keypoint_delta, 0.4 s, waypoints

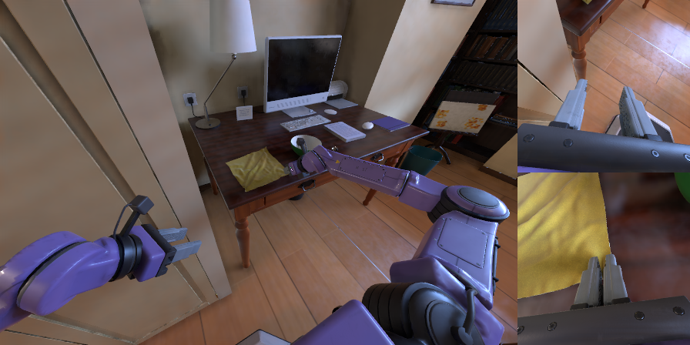R 129 483 588, -33 72 61, 88 0 48, 8. L -168 384 206, 43 70 57, 80 0 -61, 44. Camera 503, 0 65 76, 100 0 0

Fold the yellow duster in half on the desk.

R499502502505502502497502498 L500500501500501500500501500
